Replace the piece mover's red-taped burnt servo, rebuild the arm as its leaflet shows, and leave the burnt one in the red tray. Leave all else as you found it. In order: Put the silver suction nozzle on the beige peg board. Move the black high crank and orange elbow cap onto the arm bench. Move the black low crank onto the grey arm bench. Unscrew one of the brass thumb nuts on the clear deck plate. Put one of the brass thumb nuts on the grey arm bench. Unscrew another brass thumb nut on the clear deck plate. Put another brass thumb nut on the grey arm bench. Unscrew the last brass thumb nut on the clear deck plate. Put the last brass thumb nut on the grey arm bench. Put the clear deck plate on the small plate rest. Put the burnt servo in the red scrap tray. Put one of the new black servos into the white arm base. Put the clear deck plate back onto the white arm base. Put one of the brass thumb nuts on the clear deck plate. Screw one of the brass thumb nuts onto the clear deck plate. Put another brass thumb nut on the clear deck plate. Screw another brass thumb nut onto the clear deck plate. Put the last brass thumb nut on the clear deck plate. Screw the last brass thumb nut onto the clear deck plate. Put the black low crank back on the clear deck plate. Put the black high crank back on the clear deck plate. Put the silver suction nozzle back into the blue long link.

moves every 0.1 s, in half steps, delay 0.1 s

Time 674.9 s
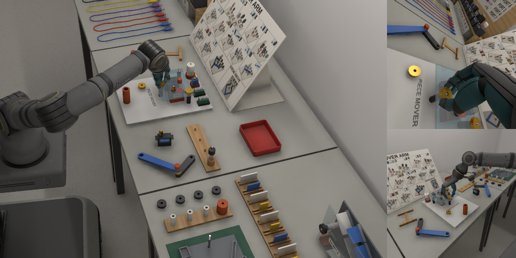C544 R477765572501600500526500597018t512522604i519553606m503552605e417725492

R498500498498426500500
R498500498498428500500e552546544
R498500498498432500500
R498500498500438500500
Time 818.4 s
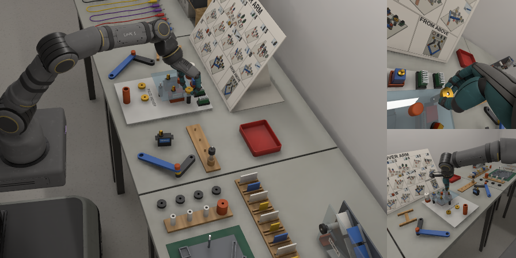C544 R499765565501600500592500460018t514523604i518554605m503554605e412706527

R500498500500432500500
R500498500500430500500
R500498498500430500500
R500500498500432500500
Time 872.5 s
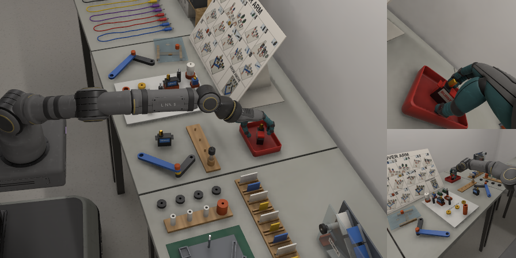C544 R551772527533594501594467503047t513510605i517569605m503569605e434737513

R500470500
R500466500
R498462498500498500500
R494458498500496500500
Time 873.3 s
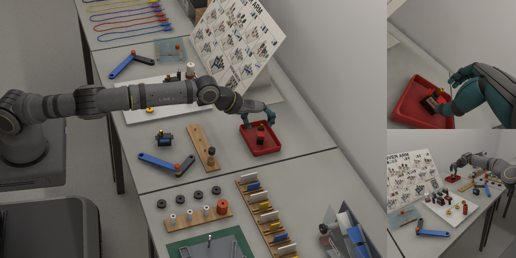C544 R551763527533594502594467505047t513510605i517569605m503569605e433735514

R498492500
hold
hold
hold
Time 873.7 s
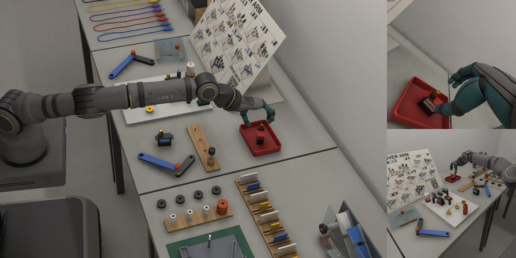C544 R550761527533594502594467506047t513510605i517569605m503569605e433734513

R480494498498490508500t500501500i500499500m500499500
R458486496498480514500t500506500i500497500m500498500
R440478496496470520500t500503500i500498500
R434474496496466522500t500503500i500498500
R432472498496464524500t500509498i500494499m500496499
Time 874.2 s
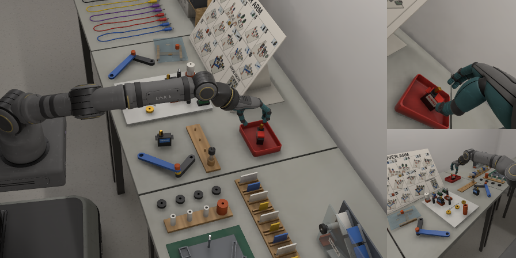C544 R545759526528596503595472513042t513513605i517567606m503567605e431731510

R432474496496464524500t500501500i500499500m500499500
R432480496494460520500t500507499i500495500m500497500
R432488496494458516500t499496500i500501500m500500501
R432494496494454510500m500499500
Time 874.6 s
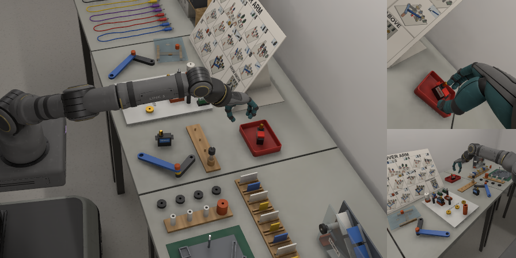C544 R534755526514599505593485534034t513518604i517563605m503565605e427728504

R432498496494454508500
R432498496494454508500
R434498494494454508500
R434498494494454508500e484508468
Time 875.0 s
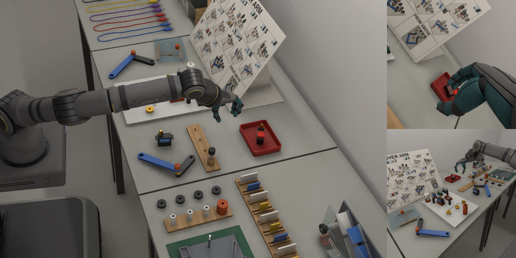C544 R523755525509600504582490556038t512514604i517564605m503564605e422726498

R436500494496452508500
R436500494496454508500
R434500494496454508500
R434500496494454508500
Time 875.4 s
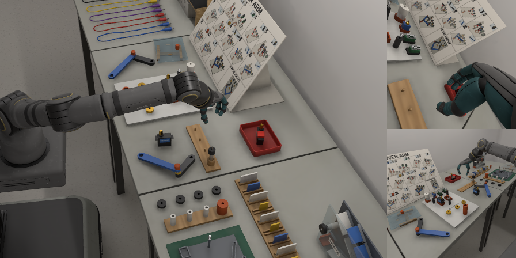C544 R514755525505600503569494572038t512514604i517564605m503564605e421728494

R434502496494454508500
R440504498496452506500
R444504496498452504500
R448506494498452502500
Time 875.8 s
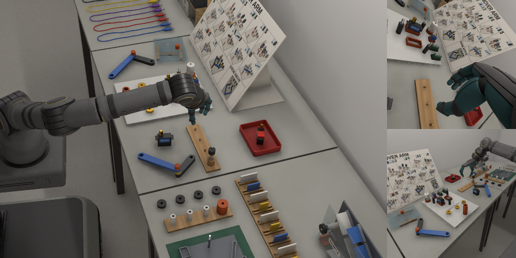C544 R504755524501600501550499587038t512514604i517564605m503564605e418728491

R448506492500452502500
R450508492500452502500
R450508492500452502500
R450508492500454500500
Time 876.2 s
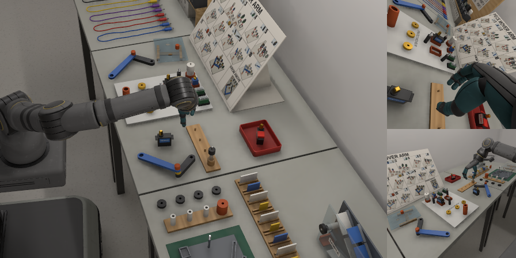C544 R496756523501600500526499597038t512514604i517564605m503564605e417729489

R450508492500454500500
R448506492500454500500
R450508492500454502500
R458516496500458502500
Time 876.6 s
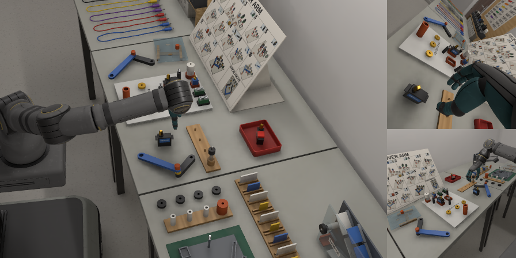C544 R489757522501600500502500600038t512514604i517564605m503564605e416730487

R470522496500466502500
R482520498500476500500
Re504512494
hold
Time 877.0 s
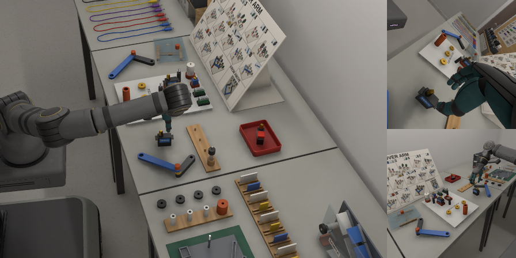C544 R483760521500600501482499598038t512514604i517564605m503564605e416732485

hold
hold
hold
R500500500
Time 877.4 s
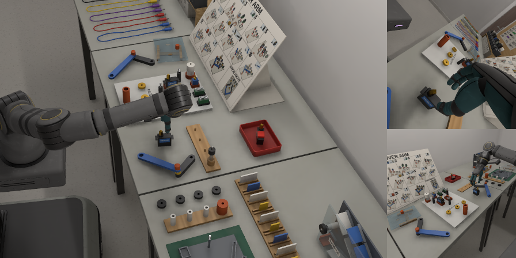C544 R483761521500600500479500598038t512514604i517564605m503564605e416733485

R498504500500502500500
R498510500500504500500
R498512500500506500500
R498514498500506502500
R498514498500506500500
